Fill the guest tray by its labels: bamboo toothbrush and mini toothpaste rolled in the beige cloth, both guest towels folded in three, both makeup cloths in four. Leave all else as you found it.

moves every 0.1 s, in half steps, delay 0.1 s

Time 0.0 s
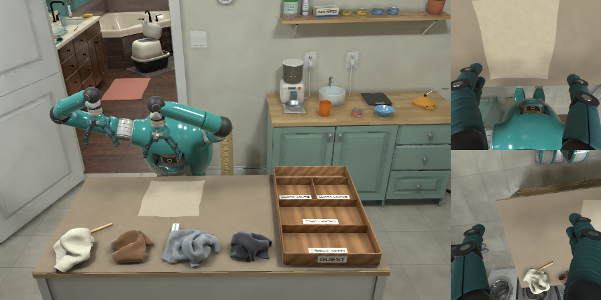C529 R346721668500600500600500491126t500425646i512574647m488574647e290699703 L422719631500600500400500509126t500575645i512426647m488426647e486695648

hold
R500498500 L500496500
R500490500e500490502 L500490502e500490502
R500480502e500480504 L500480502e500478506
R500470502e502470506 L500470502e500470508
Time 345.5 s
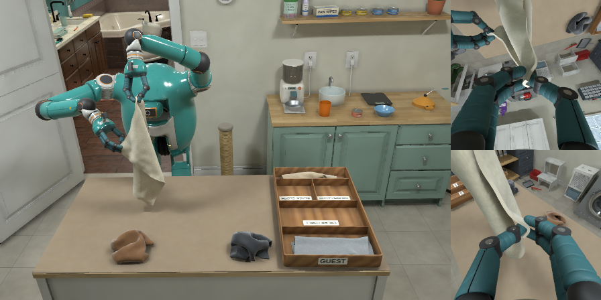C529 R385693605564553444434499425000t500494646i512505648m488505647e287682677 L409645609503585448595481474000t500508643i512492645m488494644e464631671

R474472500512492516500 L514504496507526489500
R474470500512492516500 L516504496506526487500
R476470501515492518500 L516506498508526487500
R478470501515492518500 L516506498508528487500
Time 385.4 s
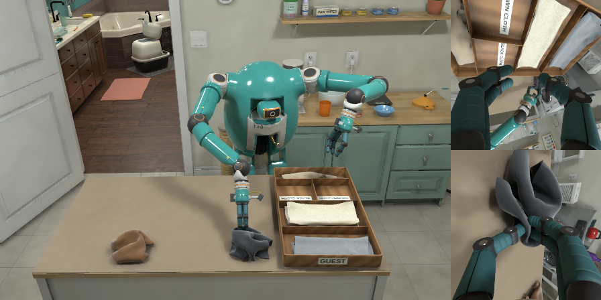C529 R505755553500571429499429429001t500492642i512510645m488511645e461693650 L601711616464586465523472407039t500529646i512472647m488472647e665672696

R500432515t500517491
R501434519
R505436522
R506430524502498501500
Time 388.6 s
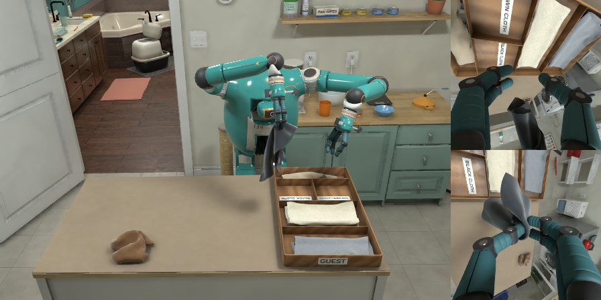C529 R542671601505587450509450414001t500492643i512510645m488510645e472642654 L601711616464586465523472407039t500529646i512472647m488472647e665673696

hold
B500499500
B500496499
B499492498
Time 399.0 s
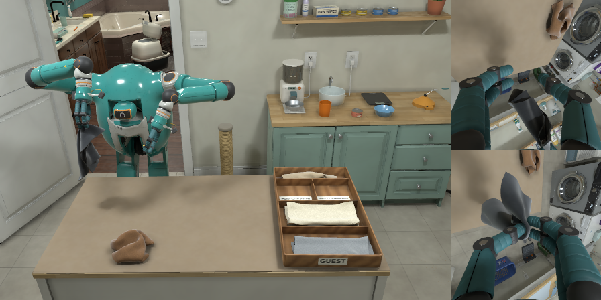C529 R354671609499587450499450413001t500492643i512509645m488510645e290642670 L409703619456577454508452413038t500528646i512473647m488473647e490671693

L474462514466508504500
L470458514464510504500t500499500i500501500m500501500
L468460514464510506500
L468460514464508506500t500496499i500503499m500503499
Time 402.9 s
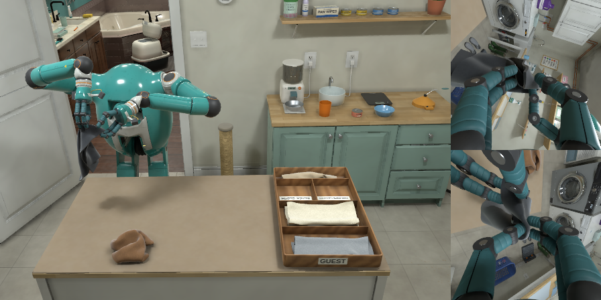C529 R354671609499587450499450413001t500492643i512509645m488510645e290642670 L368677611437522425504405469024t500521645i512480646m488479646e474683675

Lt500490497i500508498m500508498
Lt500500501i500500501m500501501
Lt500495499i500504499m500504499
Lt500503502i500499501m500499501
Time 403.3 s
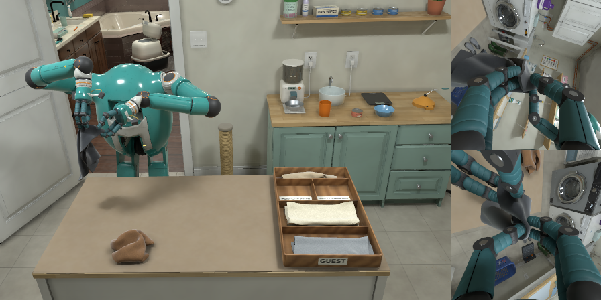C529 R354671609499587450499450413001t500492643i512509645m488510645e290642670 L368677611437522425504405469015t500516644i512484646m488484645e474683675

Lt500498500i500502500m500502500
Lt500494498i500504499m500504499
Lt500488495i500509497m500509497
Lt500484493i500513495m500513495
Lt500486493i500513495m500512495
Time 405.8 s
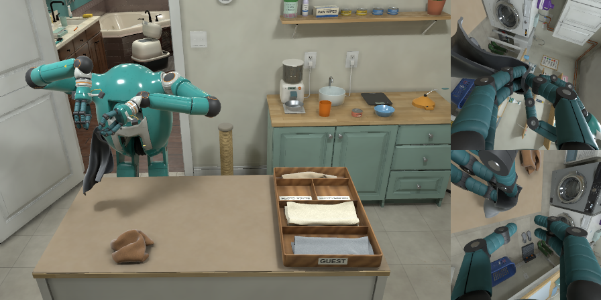C529 R354670609499587450499450413031t500475646i512523647m488523647e290642670 L368677611437522425504405469000t500505642i512492645m488492645e474683675

R500500502t500494500i500507500m500507500
R500498502t500494500
R498496502t500493500i500507500m500507500
R498494504i500504500 L502500500
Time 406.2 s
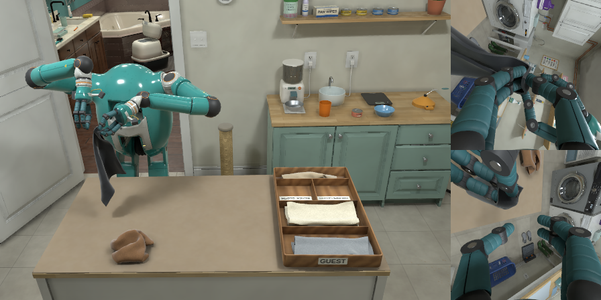C529 R354670609499587450499450413041t500471645i512528647m488528647e290642670 L368677611437522425504405469000t500505642i512493645m488492645e474683675

R492486508 L506500500
R480474516 L510500500
R472468520 L512498500
R470474518 L514498498
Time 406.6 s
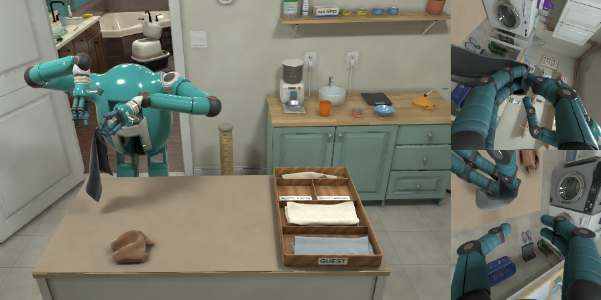C529 R352667611499587450499450413046t500468645i512531647m488531647e288640671 L369677611437522425504405469000t500505642i512493645m488492645e475683676

R474486514500500498500 L512500498502500500500
R476498510502500496500 L510500498504498498500e506484504
R476506508502500492500 L508496500506496496500
R476510506502502486500 L506494500510496496500
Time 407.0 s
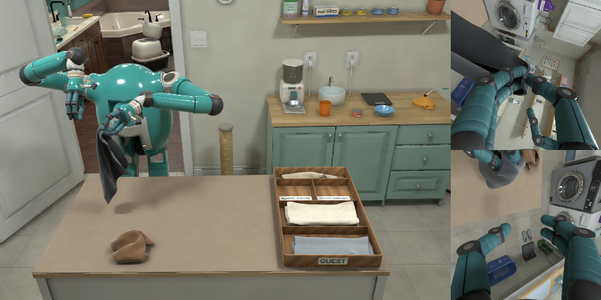C529 R346664614501587450498450413046t500468645i512531647m488531647e282640673 L372677611438523425503405468000t500505642i512493645m488492645e477682678

R476514506504502482500t500501500 L504494500514494494500
R476518506506502478500 L506494500518492492500
R476520504504502476500i500499500m500499500 L504492500520492490500
R476524504504502472500 L504490500522490488500
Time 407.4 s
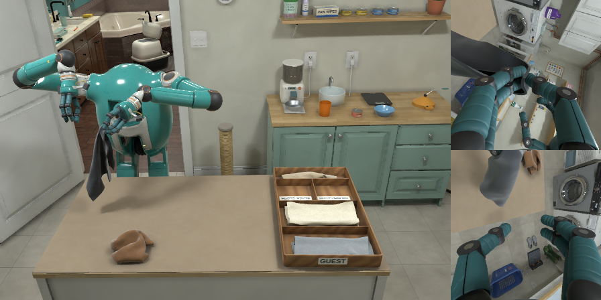C529 R341667616513587452490453412046t500468645i512531647m488531647e270646676 L373676611444536426500410457000t500505642i512493645m488492645e475674676

R476526504506502470500 L504488500524490488500
R476528504508500468500e442534527 L504488500526490488500
R478530504508502466500t500501500 L504486500528488486500
R478530504506502466500 L504486500528488486500
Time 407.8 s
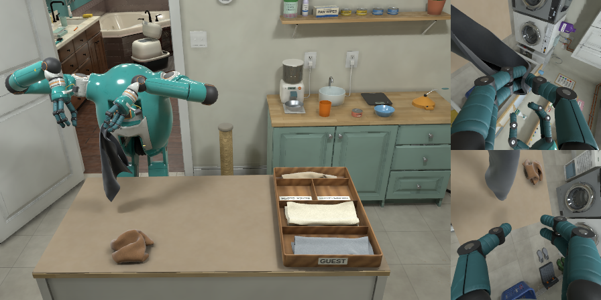C529 R336673617533583456478461410045t500469645i512530647m488530647e257654681 L375674611453554430496420441000t500505642i512493645m488492645e469665673

R478530504506502464500t500502500i500498500m500498500 L504488500528486486500
R478530504506502464500t500505499i500496499m500496499 L504488500528486486500
R480530502506502464500t500501500i500499500m500499500 L502486500530488486500
R482530504508502464500 L502488498528488486500
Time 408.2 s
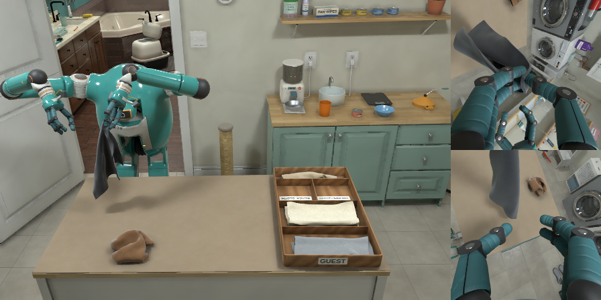C529 R332679618553574458468472410039t500472645i512528646m488528646e246663689 L376671611467572440495435424000t500505642i512493645m488492645e459657669

R482530504508502466500 L502488498526488486500
R482528502506502468500 L502488498526488486500
R484526502504502468500 L502490500524490488500
R486526502504502470500 L502492500522490490500t500484491
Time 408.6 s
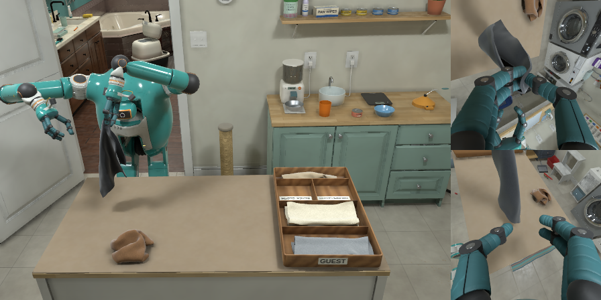C529 R329684619568562460461484409041t500471645i512528646m488528647e241669695 L377669611478585452496450413000t500505642i512493645m488492645e451651667

R488524502506502474500i500499500m500499500 L500492498520490490500
R488520500504502478500 L500492500518492490500
R490516500502502482500 L502494500514494492500
R494514502502500486500e492514514 L502494500510494494500
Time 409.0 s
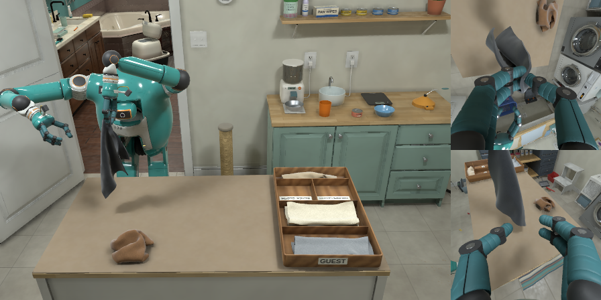C529 R325690619579547461457496410040t500471645i512528646m488528647e236678702 L377668612489593466499466406000t500505642i512493645m488492645e440646666

R496510502502500490500 L502496500508496496500
hold
hold
hold
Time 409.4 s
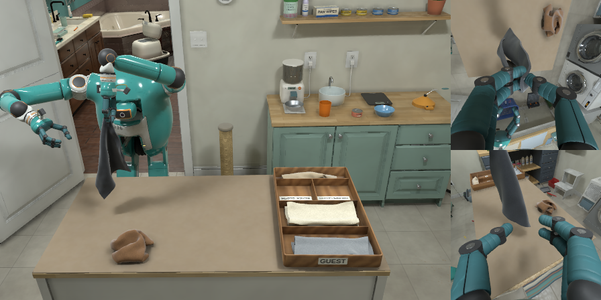C529 R325691619582542461457500410040t500471645i512528646m488528647e235679703 L377667612492595470500470404000t500505642i512493645m488492645e438645666

hold
hold
hold
hold
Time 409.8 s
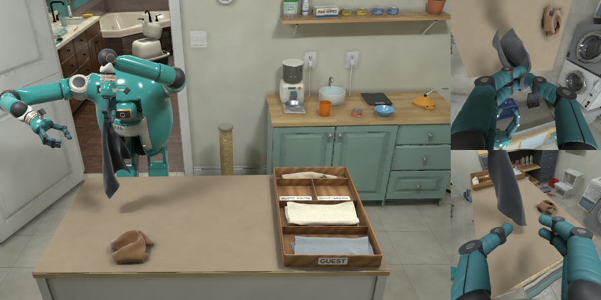C529 R325691619582542461457500410040t500471645i512528646m488528647e235679703 L377667612492595470500470405000t500505642i512493645m488492645e438645666

hold
hold
hold
hold
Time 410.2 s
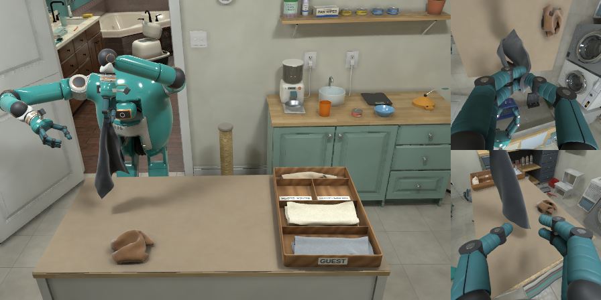C529 R325691619582542461457500410040t500471645i512528646m488528647e235679703 L377667612492595470500470405000t500505642i512493645m488492645e438645666

hold
hold
hold
hold
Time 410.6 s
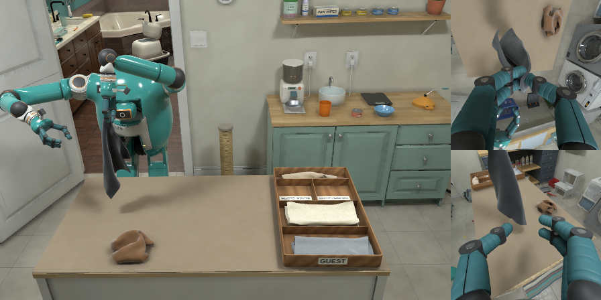C529 R325691619582542461457500410040t500471645i512528646m488528647e235679703 L377667612492595470500470405000t500505642i512493645m488492645e438645666

hold
hold
hold
hold
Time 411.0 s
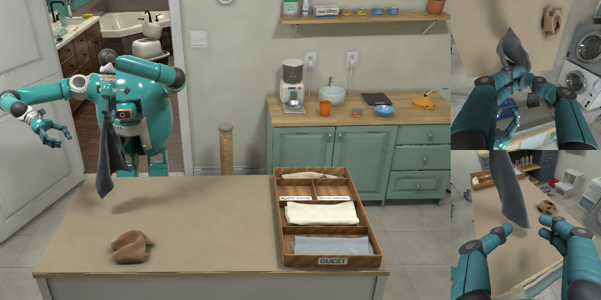C529 R325691619582542461457500410040t500471645i512528646m488528647e235679703 L377667612492595470500470405000t500505642i512493645m488492645e438645666

hold
hold
hold
hold
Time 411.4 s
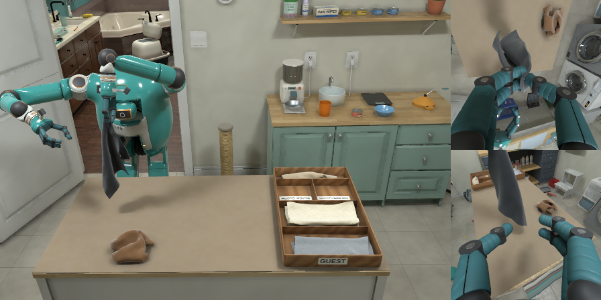C529 R325691619582542461457500410040t500471645i512528646m488528647e235679703 L377667612492595470500470405000t500505642i512493645m488492645e438645666

hold
hold
hold
hold
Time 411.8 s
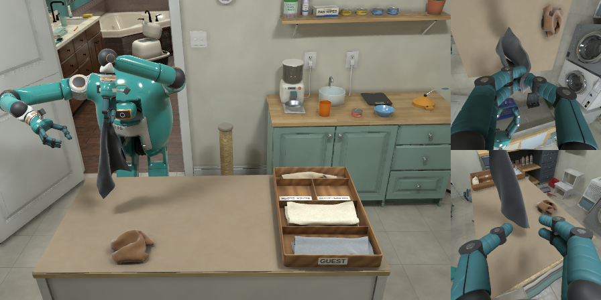C529 R325691619582542461457500410040t500471645i512528646m488528647e235679703 L377667612492595470500470405000t500505642i512493645m488492645e438645666

hold
hold
hold
hold
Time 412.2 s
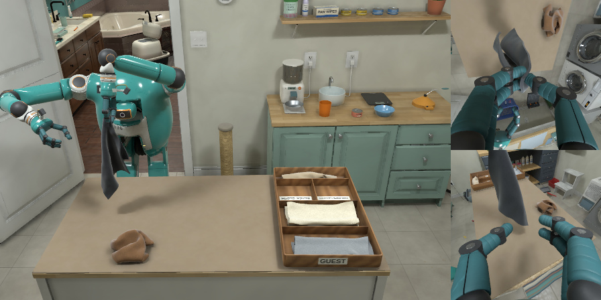C529 R325691619582542461457500410040t500471645i512528646m488528647e235679703 L377667612492595470500470405000t500505642i512493645m488492645e438645666

hold
hold
hold
hold
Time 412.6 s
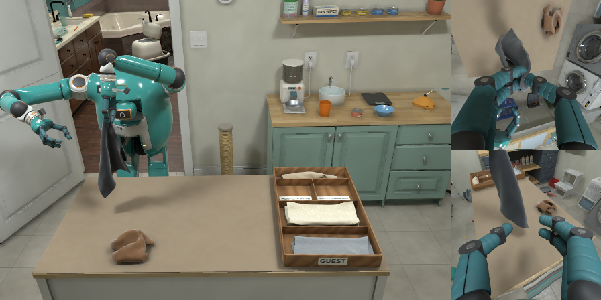C529 R325691619582542461457500410040t500471645i512528646m488528647e235679703 L377667612492595470500470405000t500505642i512493645m488492645e438645666

hold
hold
hold
hold
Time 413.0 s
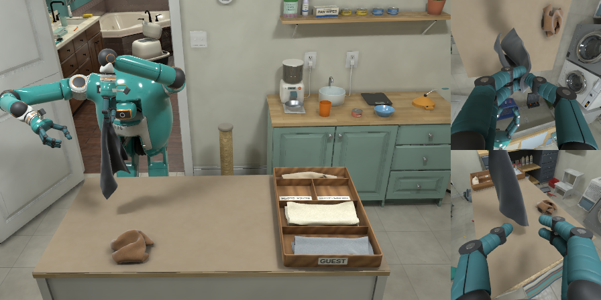C529 R325691619582542461457500410040t500471645i512528646m488528647e235679703 L377667612492595470500470405000t500505642i512493645m488492645e438645666

hold
hold
hold
hold
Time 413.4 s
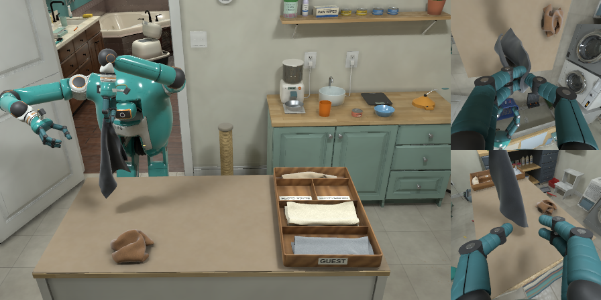C529 R325691619582542461457500410040t500471645i512528646m488528647e235679703 L377667612492595470500470405000t500505642i512493645m488492645e438645666

hold
hold
hold
hold
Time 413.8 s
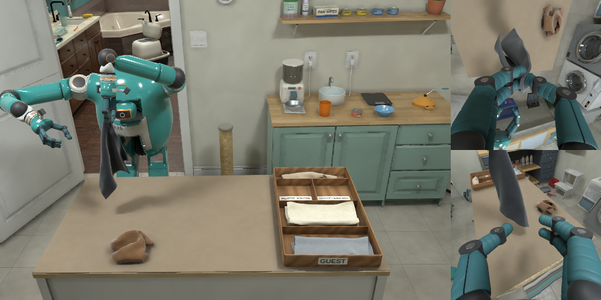C529 R325691619582542461457500410040t500471645i512528646m488528647e235679703 L377667612492595470500470405000t500505642i512493645m488492645e438645666

hold
hold
hold
hold
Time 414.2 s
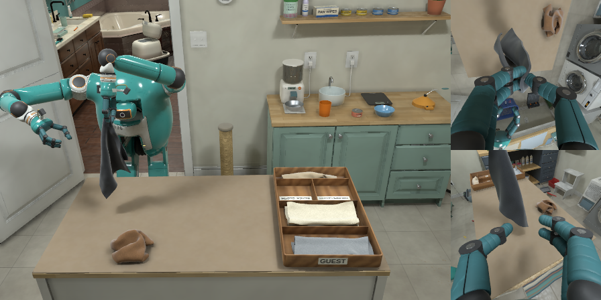C529 R325691619582542461457500410040t500471645i512528646m488528647e235679703 L377667612492595470500470405000t500505642i512493645m488492645e438645666

hold
hold
hold
hold
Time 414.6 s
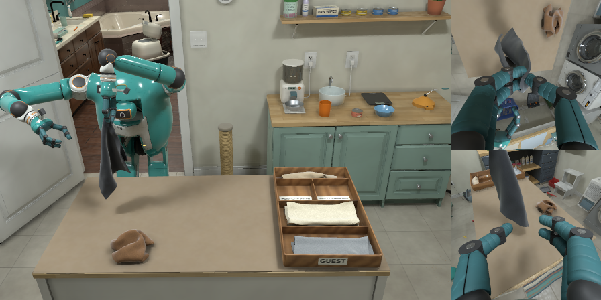C529 R325691619582542461457500410040t500471645i512528646m488528647e235679703 L377667612492595470500470405000t500505642i512493645m488492645e438645666

hold
hold
hold
hold
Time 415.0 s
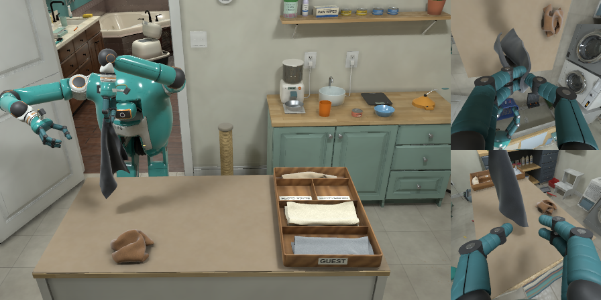C529 R325691619582542461457500410040t500471645i512528646m488528647e235679703 L377667612492595470500470405000t500505642i512493645m488492645e438645666

hold
hold
hold
hold
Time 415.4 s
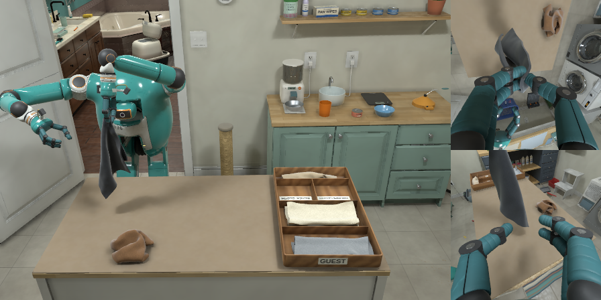C529 R325691619582542461457500410040t500471645i512528646m488528647e235679703 L377667612492595470500470405000t500505642i512493645m488492645e438645666

hold
hold
R502502502 L498502498500494502500
R504506504500502498500 L498504498500488502500
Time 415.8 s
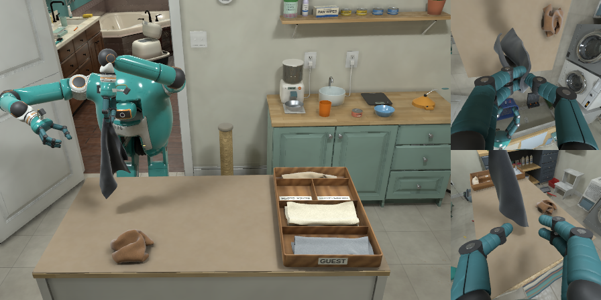C529 R325691619582542461457500410040t500471645i512528646m488528647e235679703 L377667612492595470501470405000t500505642i512493645m488492645e438645666

R504510504500504498500 L498504498500484502500
R504510504500506498500 L498504498498482502500
R504510504500506498500 L498504498498480502500
R506512506498506498500 L500504498498478502500
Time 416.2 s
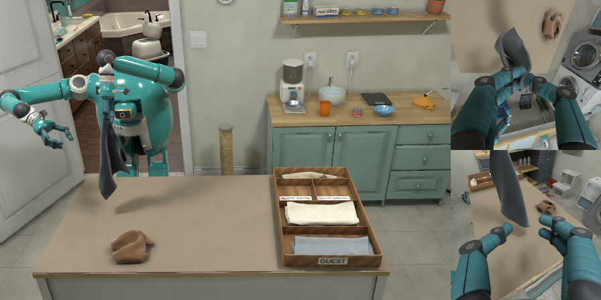C529 R326693620581541458453500411040t500471645i512528646m488528647e234679704 L377668611494595468516470406000t500505642i512493645m488492645e437645666

R506514506498506498500 L498504496498476504500
R506514504498506500500 L498506496498476504500
R508514504500506500500 L498506496498474504500
R508514506500508498500 L496506498498472504500
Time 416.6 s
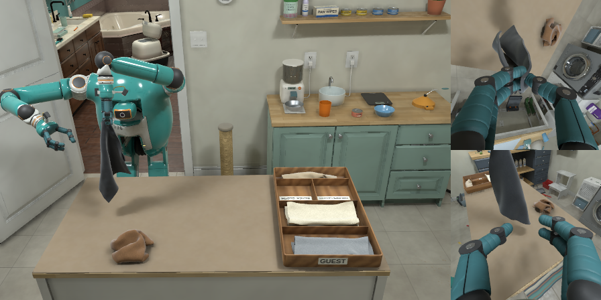C529 R327696621579540454450500413040t500471645i512528646m488528647e234678706 L377669610497594466531469410000t500505642i512493645m488492645e436645666

R508516506498508498500 L496508498500470504500
R508516506498508498500 L496508496500470504500
R508518506498508498500 L496506496498470504500
R508518508498508498500 L496506496498470504500
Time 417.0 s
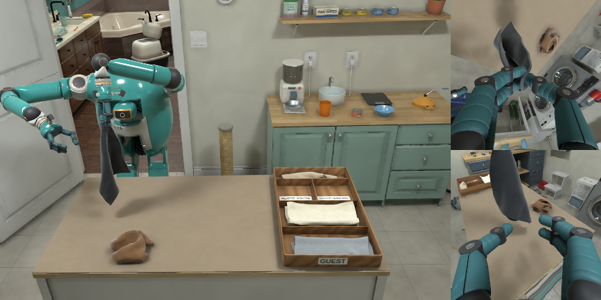C529 R329700622577538448444499417040t500471645i512528646m488528647e233676707 L376671609503594466554470422000t500505642i512493645m488492645e433645665

R508516508498508498500 L496506496498470504500e488486504
R508516506498508496500 L494506496498470504500e488478508
R510518506500508496500 L496504496498470504500
R510516508500508498500e502496496 L496506496498472504500
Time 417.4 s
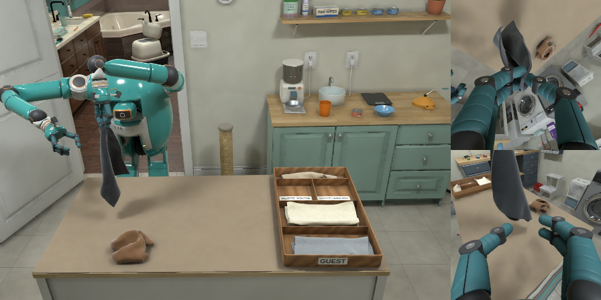C529 R331704624574536443439500421040t500471645i512528646m488528647e233675707 L375672609508594466572471437000t500505642i512493645m488492645e430642666

R512514508500508498500e500508498 L496506496498474504500
R510514508498508498500e502528498 L498506498498474502500
R510514508498508498500 L496502498496474502500
R510516508498508498500 L496508496496472502500
